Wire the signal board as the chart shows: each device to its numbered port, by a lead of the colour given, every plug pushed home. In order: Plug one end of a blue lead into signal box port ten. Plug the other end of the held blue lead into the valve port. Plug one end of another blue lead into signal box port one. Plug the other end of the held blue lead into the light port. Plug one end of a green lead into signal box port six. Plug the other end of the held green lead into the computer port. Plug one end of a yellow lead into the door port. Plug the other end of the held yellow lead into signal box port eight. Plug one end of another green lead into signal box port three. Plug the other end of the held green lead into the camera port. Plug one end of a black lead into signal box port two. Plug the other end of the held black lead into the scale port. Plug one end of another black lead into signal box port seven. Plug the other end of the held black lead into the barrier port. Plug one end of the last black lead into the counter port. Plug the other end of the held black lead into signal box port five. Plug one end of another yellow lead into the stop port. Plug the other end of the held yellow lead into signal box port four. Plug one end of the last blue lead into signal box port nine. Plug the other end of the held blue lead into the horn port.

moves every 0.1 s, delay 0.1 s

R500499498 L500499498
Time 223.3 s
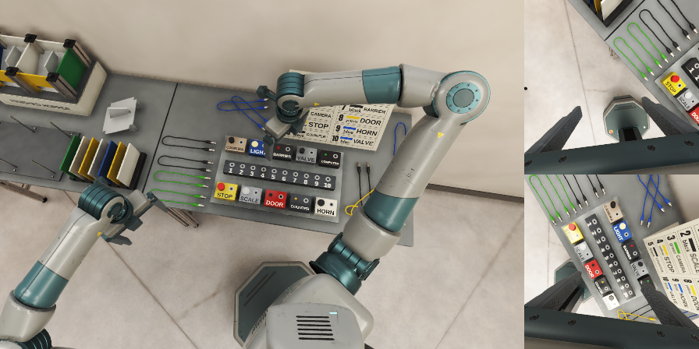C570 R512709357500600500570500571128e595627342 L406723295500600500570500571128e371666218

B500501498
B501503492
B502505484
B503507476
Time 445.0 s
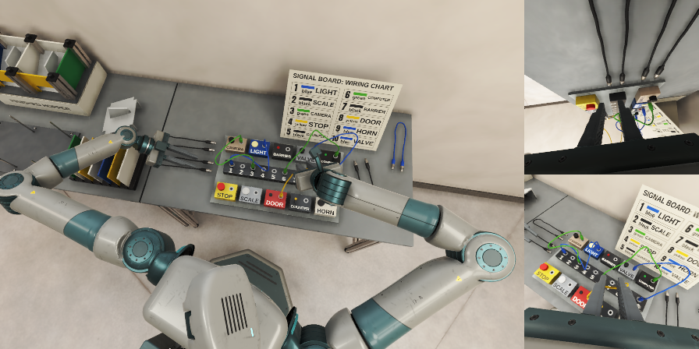C570 R528723344485582556597500525024e613665266 L429767366581557489514500599027e322698313

hold
hold
L503507498500501500500
L507517497500502500500
L512531497500503501500
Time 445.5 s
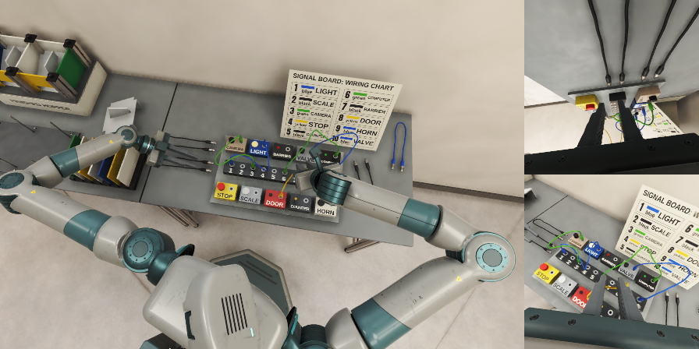C570 R528723344485582556597500525024e613665266 L429768366581557488514500599027e322698314

L514541497500503501500
L512542497500503501500
L507536497
L503524498
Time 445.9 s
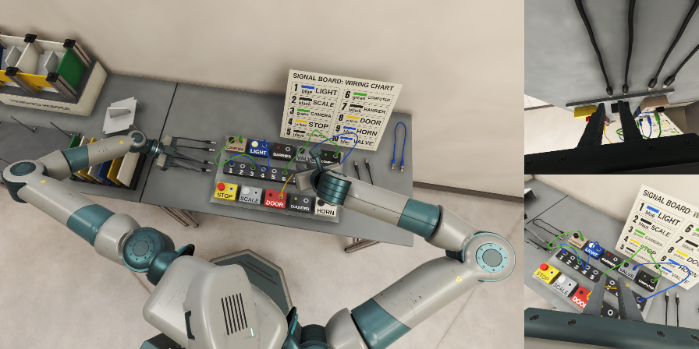C570 R528723344485582556597500525024e613665266 L433779365581557485518500598027e327698323

L501514498
hold
L500502499
hold
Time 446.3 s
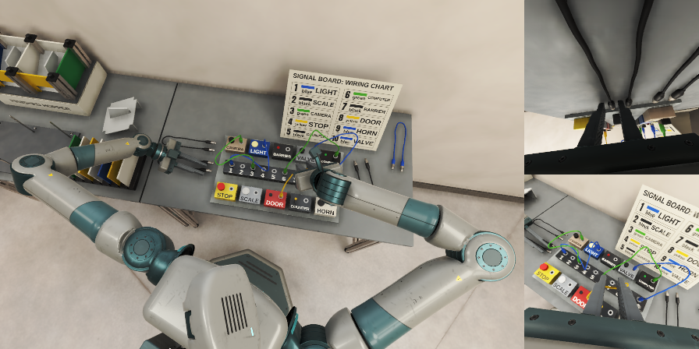C570 R528723344485582556597500525024e613665266 L434786365580558485519500598027e329698327

L500500500500500500472
hold
hold
L500500498
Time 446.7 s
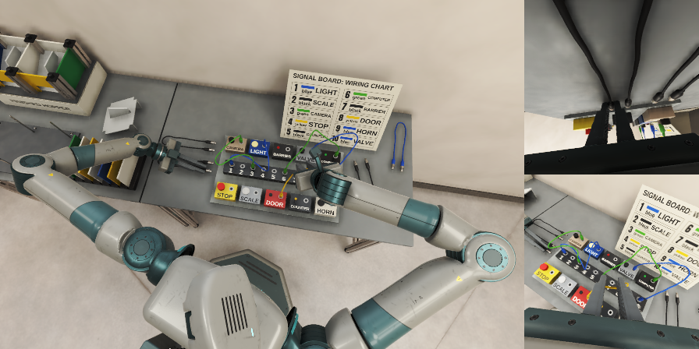C570 R528723344485582556597500525024e613665266 L434786365581557485518500598012e329698327

hold
hold
R500500498500500500540 L500492498
R499500498500500500540 L500483498
R498501498500500500540 L502467499
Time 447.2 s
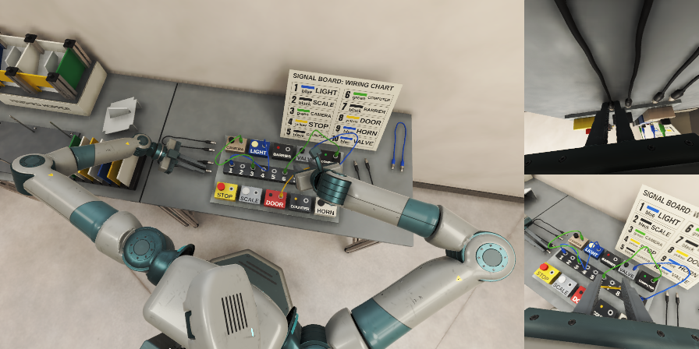C570 R528723344485582555597500525056e613665266 L434785365580557485518500598012e329698327

R496501498500499500536 L504454499
R495502498 L509443499501501500500
R495502498 L513436498502503501500
R495503498 L519433498504506501500
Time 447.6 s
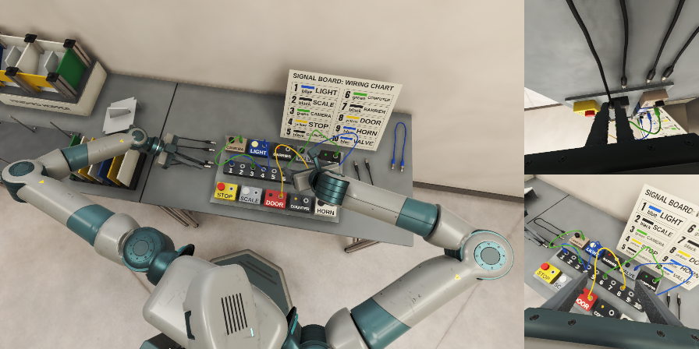C570 R527724344485582555597500526100e612665267 L435771365580558485519500598012e326697322

R495503498 L523433497506508502500
R494503498 L526433497507509502500
R494503498 L528433496508509502500
R494503497 L527433497508509501500
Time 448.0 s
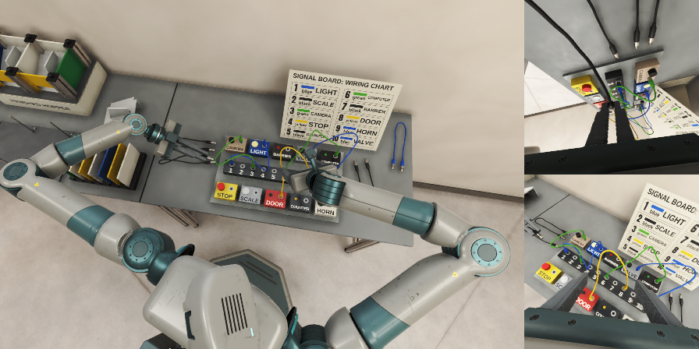C570 R525725344485582555597500526100e612665269 L443750365577561482527494596012e326696322

R495502497 L527433497509509501500
R495502498500499500500 L527433497509509501500
R495502498 L528433497509509501500
R496502498 L527434497509509501500
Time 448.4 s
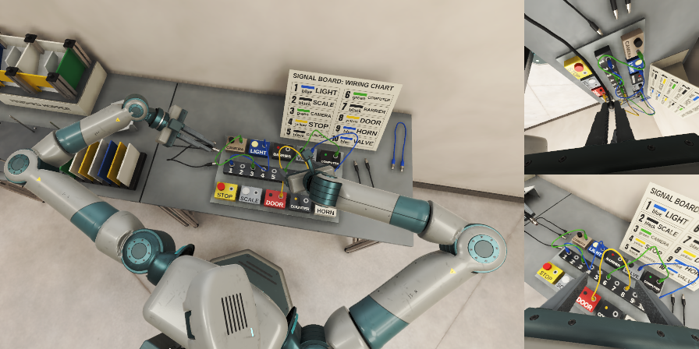C570 R523726343485582555596500527100e611666270 L451728364574564481536486592012e330694329

R497501498 L527434498509509501500e527480534
L527434498510509500500e528475533
R499500498 L526433498510509500500
L523434498511508500500
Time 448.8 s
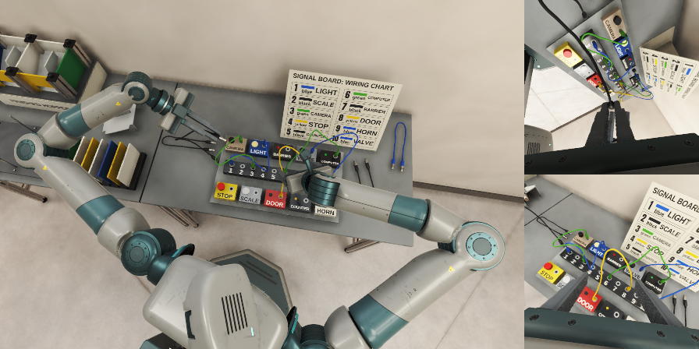C570 R522727343484582555596500527100e610666271 L460707364571567480546477586012e338688340

L519434497511508500500
L514435496511508500500
L510435495511508499500
L508438494512508499500e523471514
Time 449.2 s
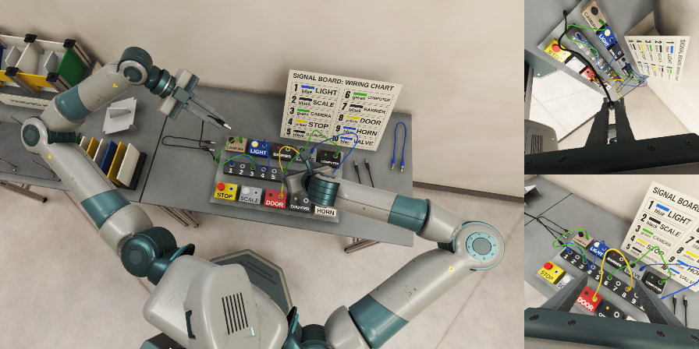C570 R522727343484582555596500527100e610666271 L466686364569570482553467578012e347679348

L507441493512508499500e522469511
L509445492512508499500e522468509
L511448491512508499500
L514452491512508498500
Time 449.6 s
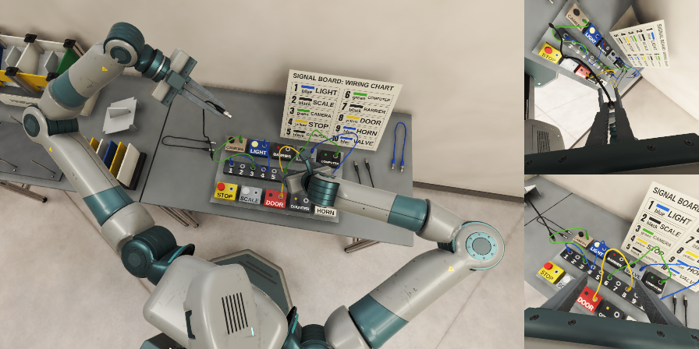C570 R522727343484582555596500527100e610666271 L468668362569571485559457568012e354669352

L516455490513508498500
L519459489513507498500
L522461488513507497500
L525465487512507497500
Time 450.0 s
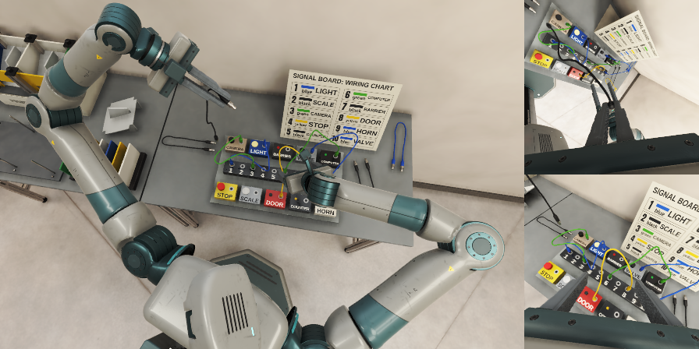C570 R522727343484582555596500527100e610666271 L473654360569572489564447556012e362660354

L528467487512508497500
L530472487512508497500e525477505
L532475486512508496500
L532478486512508496500
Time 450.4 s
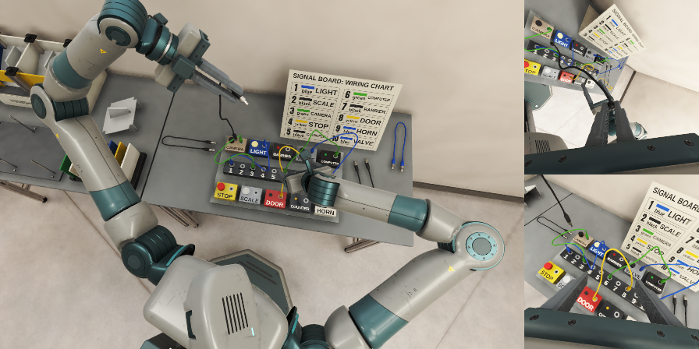C570 R522727343484582555596500527100e610666271 L482644356570571492566438542012e370652357

L532481485512508495500
L532485486511508495500
L532488486511508495500
L532492487510507495500
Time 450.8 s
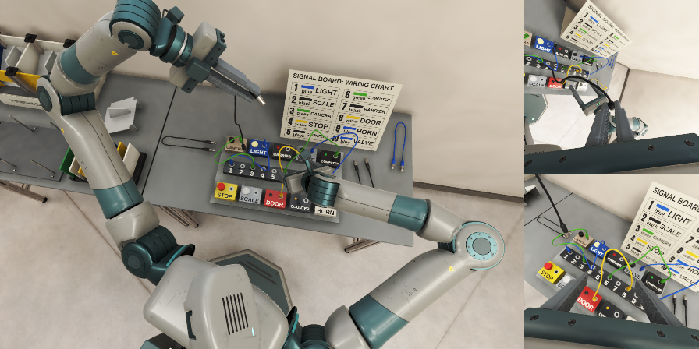C570 R522727343484582555596500527100e610666272 L492638352573568495566431528012e377647358

L532494486510508495500e520492504
L532496486510508495500
L532498485510508495500
L531500486510508495500
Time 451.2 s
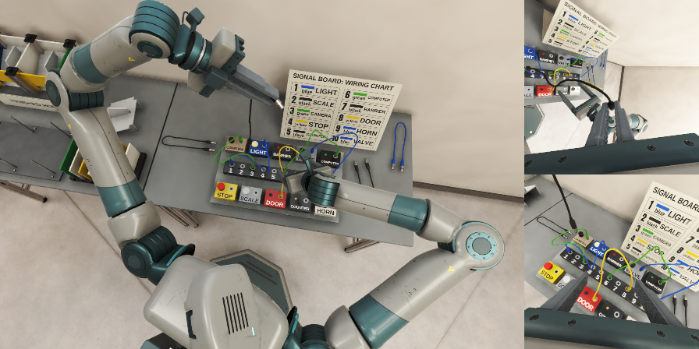C570 R522727343484582555596500527100e610666272 L502636348576565496565425514012e384644359

L532501486509508495500
L531501486509509494500
L530501486508509494500
L528500487508509494500
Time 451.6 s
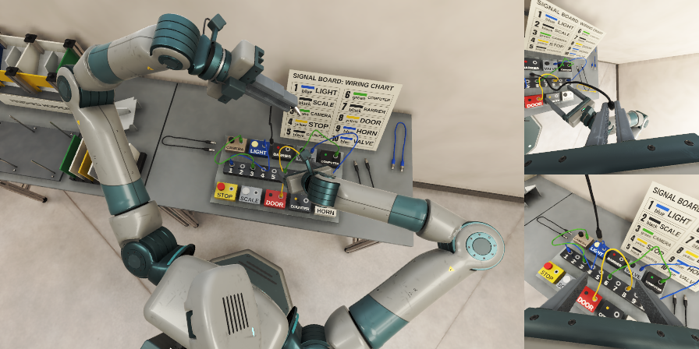C570 R522727343484582555596500527100e610666271 L513637344579561495561421500012e390643361

L526500488508508495500e517501506
L523500488507508495500e515502506
L520500489507509495500e513504506
L517500490506509494500
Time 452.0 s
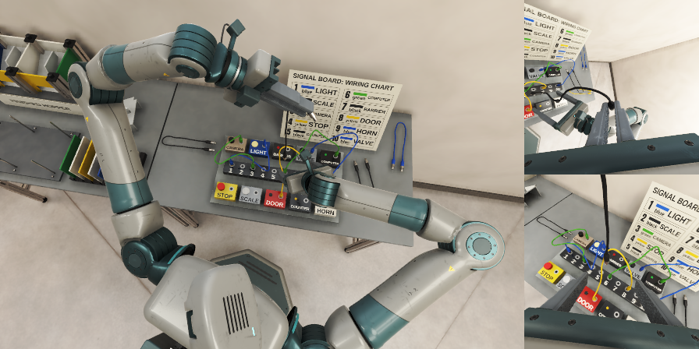C570 R522727343484582555596500527100e610666271 L521637341582557493556418488012e396644363

L514500492506509494500
L511500494505508495500
L508499494504506496500
L506499495503505497500
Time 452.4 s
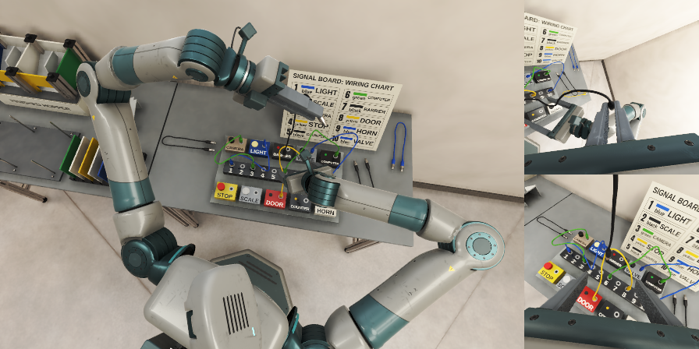C570 R522727343484582555596500527100e610666271 L526638339584552488549416477012e399646365

L504499495
L502499496502502499500
hold
hold
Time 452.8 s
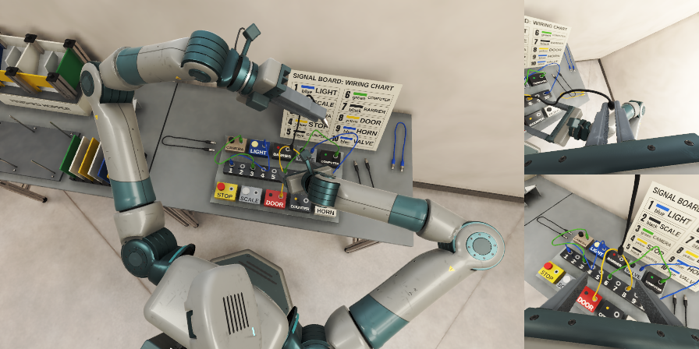C570 R522727343484582555596500527100e610666271 L527638338585551486546415474012e400647366

hold
L500499499
hold
hold
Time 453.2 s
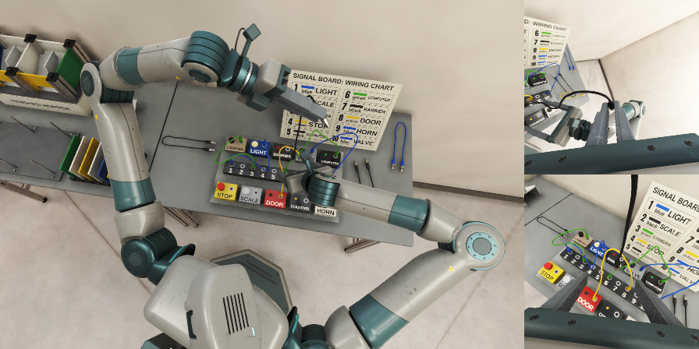C570 R522727343484582555596500527100e610666271 L527638338585551486546416473012e400647366

hold
hold
L500499498
hold
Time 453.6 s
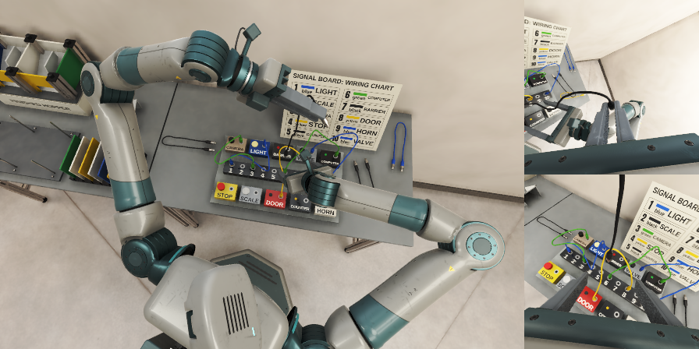C570 R522727343484582555596500527100e610666271 L527638338585551486546416473012e400647366

hold
hold
hold
hold
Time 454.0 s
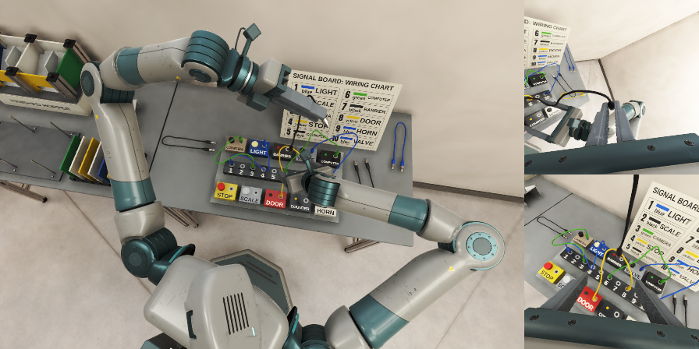C570 R522727343484582555596500527100e610666271 L527638338585551486546416473012e400647366

hold
hold
hold
hold
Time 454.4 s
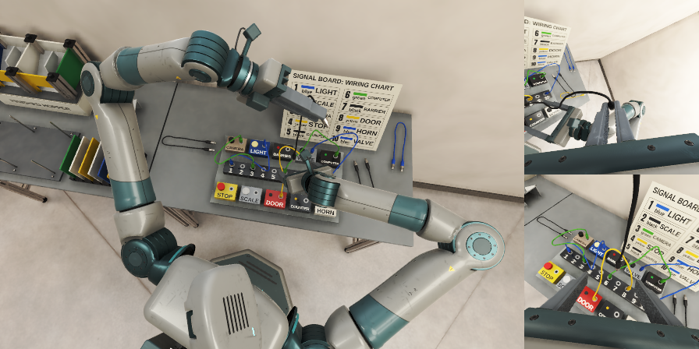C570 R522727343484582555596500527100e610666271 L527638338585551486546416473012e400647366

hold
hold
hold
hold
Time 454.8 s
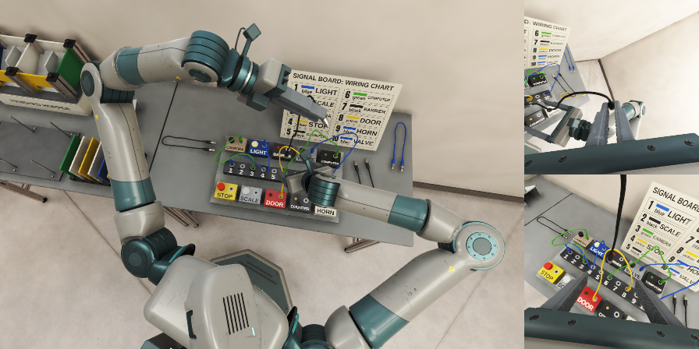C570 R522727343484582555596500527100e610666271 L527638338585551486546416473012e400647366

hold
hold
hold
hold
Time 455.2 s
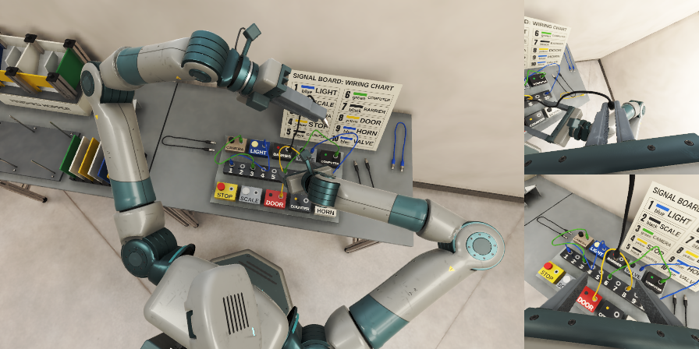C570 R522727343484582555596500527100e610666271 L527638338585551486546416473012e400647366

hold
hold
hold
hold
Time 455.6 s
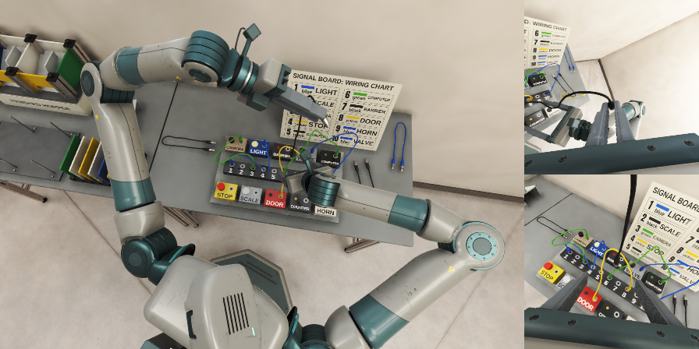C570 R522727343484582555596500527100e610666271 L527638338585551486546416473012e400647366

hold
hold
hold
hold
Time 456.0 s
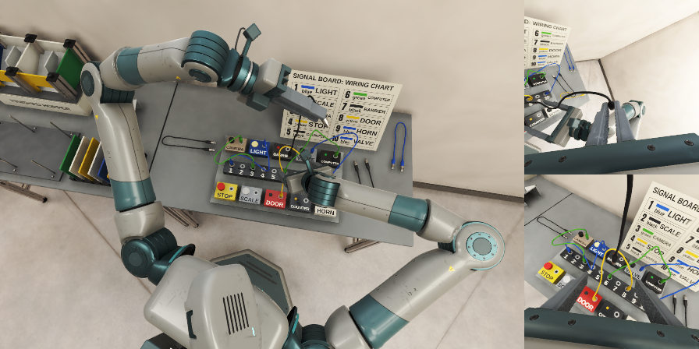C570 R522727343484582555596500527100e610666271 L527638338585551486546416473012e400647366

hold
hold
hold
hold
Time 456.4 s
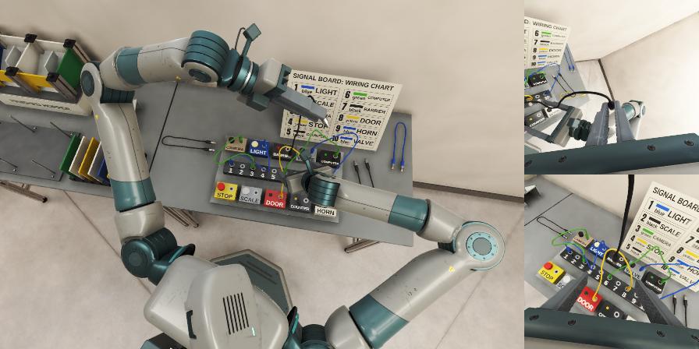C570 R522727343484582555596500527100e610666271 L527638338585551486546416473012e400647366

hold
hold
hold
R498500506
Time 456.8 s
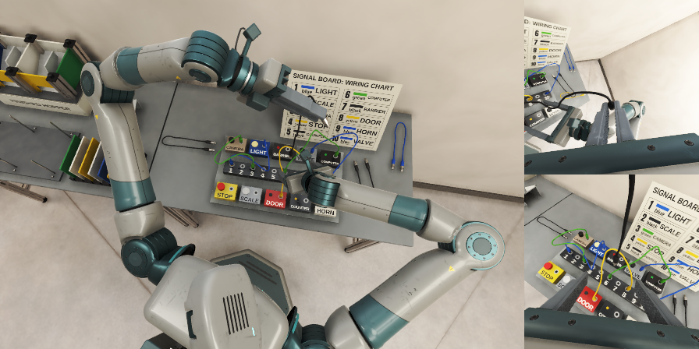C570 R522727343484582555596500527100e610666271 L527638338585551486546416473012e400647366

R496501514
R492503526
R489503534
R489502534501500500500
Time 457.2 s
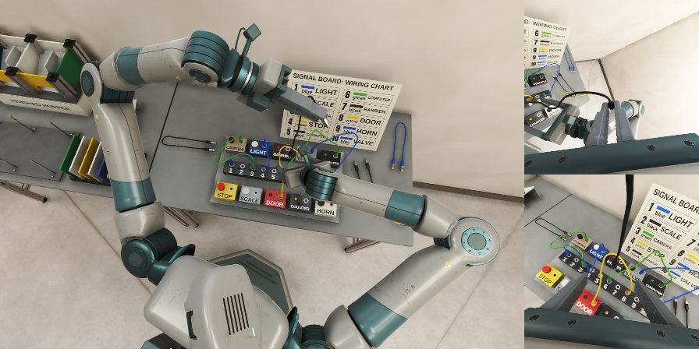C570 R521728348484582555596500527100e608667274 L527638338585551486546416473012e400647366

R491501528
R495499517
hold
hold
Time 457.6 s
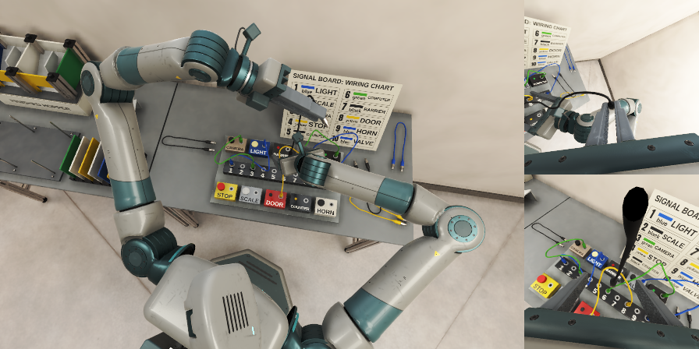C570 R518728357484582555596500527100e603668280 L527638338585551486546415473012e400647366

R500499499501500500460
R500499499500500500460
R500499499500500500460
R500499499500500500460
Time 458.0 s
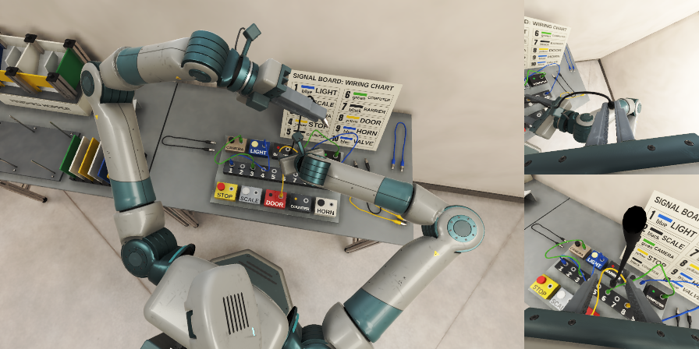C570 R518728358484582555596500527045e603668281 L527637338585551486546416473012e400647366

R500499499500500500461
hold
hold
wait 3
R503501500 L499508499503501501500
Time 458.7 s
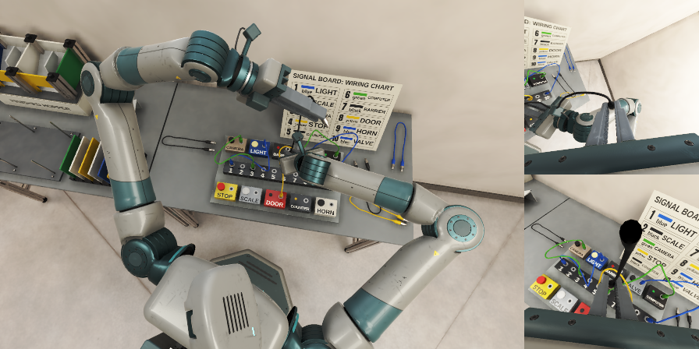C570 R518728358484582555596500527013e603668281 L527638338585551486546416473012e400647366

R508503502 L498518500506502501500
R515505505 L496532502511504503500
R520507507 L495542503515505504500
R524509509e511508490 L494550504519507506500e495514505
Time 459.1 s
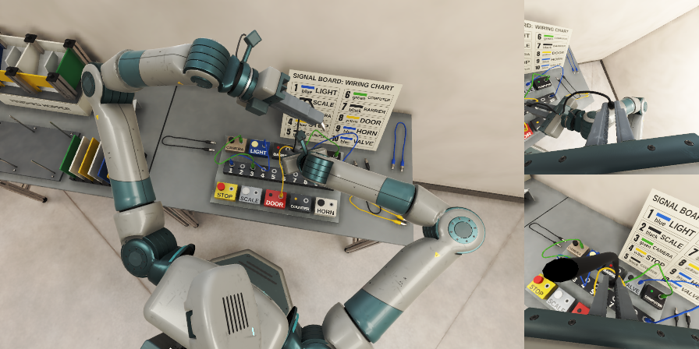C570 R521730359484582555596500527013e604669280 L526644339584553488547419466012e399649367

R527510510501501500500 L493555505520508507500e495514505
R529510509 L493557504521509508500
R530511507 L492558504522509508500
R531511505500501499500 L493559505522510508500
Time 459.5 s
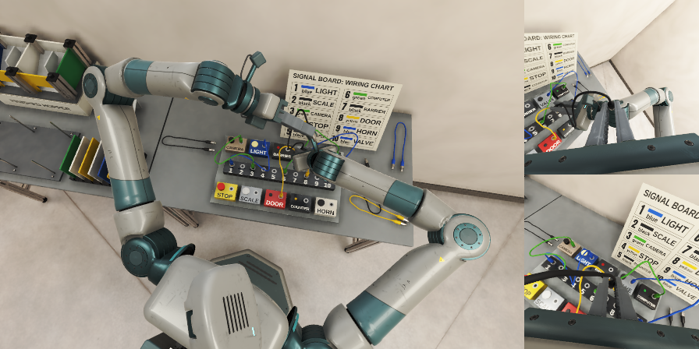C570 R529733362484582555596500527013e608672276 L524662341579561493548432445012e397654368

R531511501 L493559505521510509500e500515506
R529509496 L493559505520510509500e502513505
R527508491500501500500 L493558504520511509500
R522505489 L494558503520511510500
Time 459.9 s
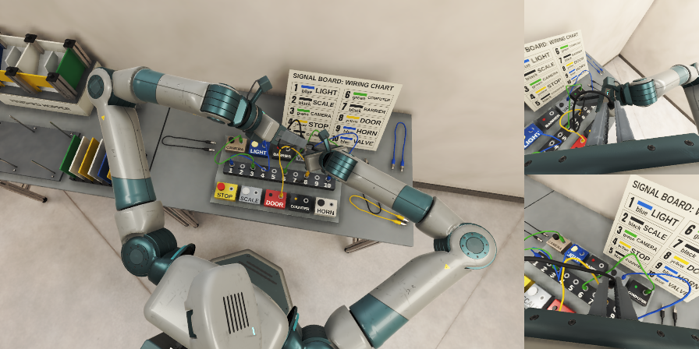C570 R539737363485582555597500526013e612675271 L522681343573569500546452426012e397658370

R516504490 L496558502520512510500
R509502493 L500559501519512511500
L502559499519512511500e523510508
L507558496518513511500e531509508
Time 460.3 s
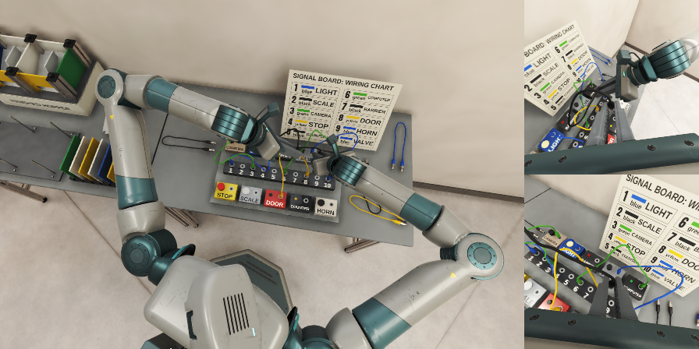C570 R544738360485582556597500525013e616677266 L521700344565576507539475412012e400663372

L510557493518513511500e538508508
L515555489514511509500e543512508
R500499499 L519553487511508507500
L518546488507505504500
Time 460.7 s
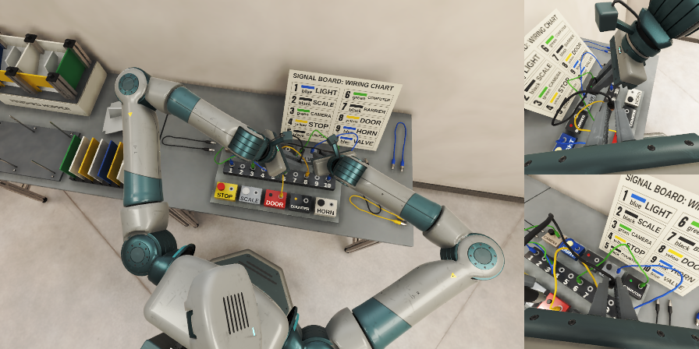C570 R544738360486582555597500525013e616677266 L525719342557581513528495404012e411665375

L515535490
L508521493
L503510495500500500500
hold
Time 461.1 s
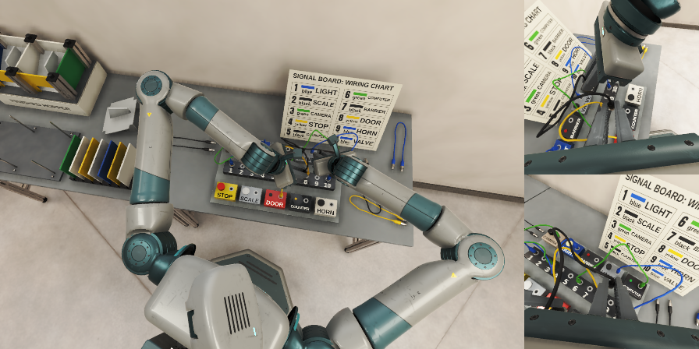C570 R545739360485582555597500525013e616677266 L530730339556582515525501403012e422671377

hold
L500499499
hold
L496499502
L489500506500499500500
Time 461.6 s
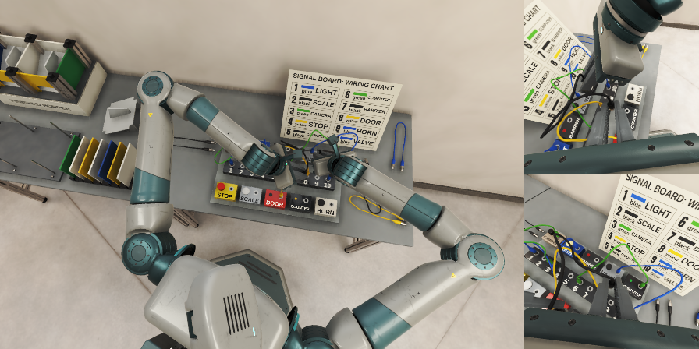C570 R545738360486582555597500525013e616677265 L530731339555582515525500403012e423671377

R495499497 L477502514
R486500493 L465504521500497500500
R472501488 L455506528500496500500e441511497
R458502481 L448507532500495500500e432511493
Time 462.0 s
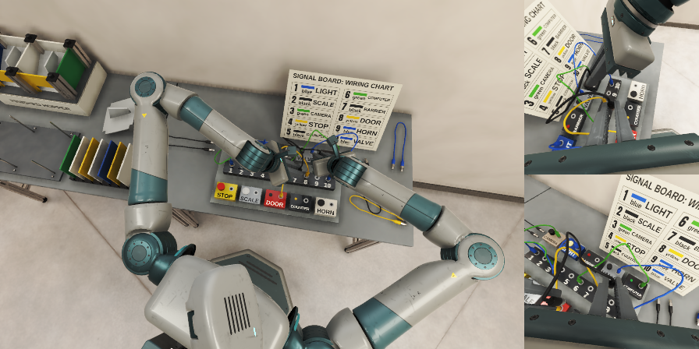C570 R544739360485582556597500525013e616677266 L524732343555582516527500404012e415673377

R446503476 L444507534500495500500
R438504472 L442507535500495501500
R434505470 L442507535500495501500
R432506469 L443508536500495501500
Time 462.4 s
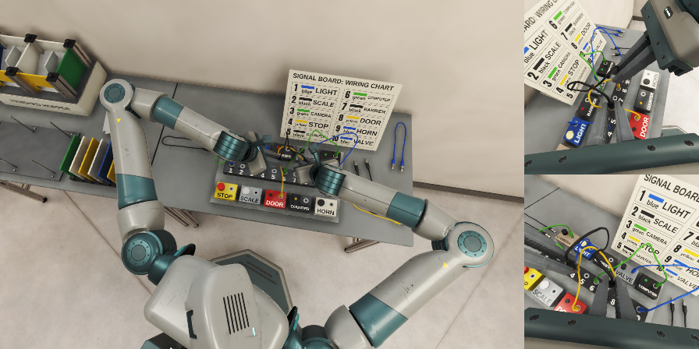C570 R528740353486582556597500525013e611676274 L507734354555582518532500405012e392677374

R432506468e457497546 L443508536500495500500e431516471
R432507468 L443507535500495500500e435515468
R435515470 L444506534501495500500e440514466
R440527475 L447506532501495500500e446514466
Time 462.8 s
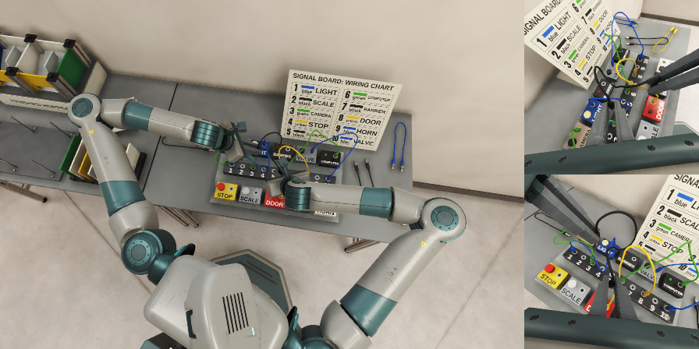C570 R506742344486582556597500525013e598675289 L489737366553582521537500407012e369682365

R453541482 L454506529501496500500e456512469
R470551492 L464504523500497500500
R485552498 L475503516500498501500
R494546501
